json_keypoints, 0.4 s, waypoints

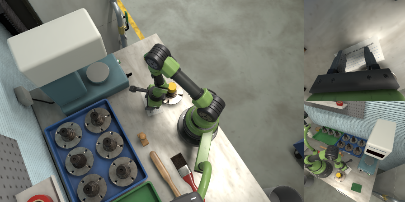R 239 -51 26, 26 8 -96, 29 -96 0, 50. Camera 130 308 1032, 9 -34 -93, -96 -27 0
{"arm": {"points": [207.5, -60.8, 141.7, 229.1, -17.7, 26.4, 249.3, -84.3, 26.3]}}

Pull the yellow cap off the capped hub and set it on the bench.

{"arm": {"points": [216.4, -45.6, 130.3, 233.5, -0.8, 14.9, 260.3, -65.0, 14.9]}}
